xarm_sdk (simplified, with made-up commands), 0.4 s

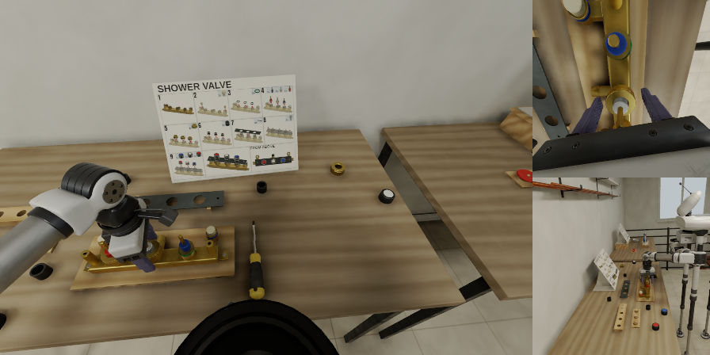R 509 231 69, 0 0 -100, -99 -17 0, 68. Base. Head -6 47. Camera 249 -8 563, 68 -7 -73, -10 -100 0
arm.set_servo_cartesian([509.2, 230.9, 68.8, 179.9, -0.2, -80.4])
arm.set_gripper_position(524)
base.move(0.0, 0.0, 0.0)
head.move(-5.7, 46.9)

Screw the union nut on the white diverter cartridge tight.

arm.set_servo_cartesian([508.8, 230.9, 68.9, 179.9, -0.2, -50.2])
base.move(0.0, 0.1, 0.0)
